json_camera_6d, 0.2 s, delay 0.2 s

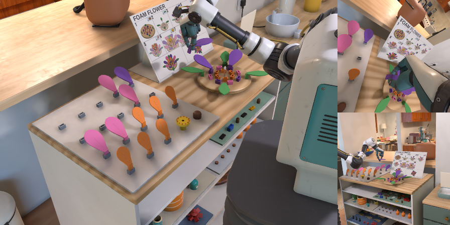R 79 -247 1256, 12 81 57, -48 -46 75, 5, tips 16 32 124, 16 59 125, 7 45 63, -10 43 56, -22 42 51. Base. Camera 774, -2 -81 -59
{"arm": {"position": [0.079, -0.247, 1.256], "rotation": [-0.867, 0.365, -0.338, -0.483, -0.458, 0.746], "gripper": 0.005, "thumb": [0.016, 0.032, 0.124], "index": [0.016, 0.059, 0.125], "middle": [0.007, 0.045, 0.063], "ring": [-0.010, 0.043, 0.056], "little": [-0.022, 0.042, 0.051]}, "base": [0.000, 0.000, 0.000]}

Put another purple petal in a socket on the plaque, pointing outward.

{"arm": {"position": [0.090, -0.248, 1.261], "rotation": [-0.887, 0.351, -0.301, -0.443, -0.461, 0.768], "gripper": 0.000, "thumb": [0.016, 0.039, 0.122], "index": [0.017, 0.051, 0.123], "middle": [0.007, 0.045, 0.063], "ring": [-0.010, 0.043, 0.056], "little": [-0.021, 0.042, 0.051]}, "base": [0.000, 0.000, 0.001]}
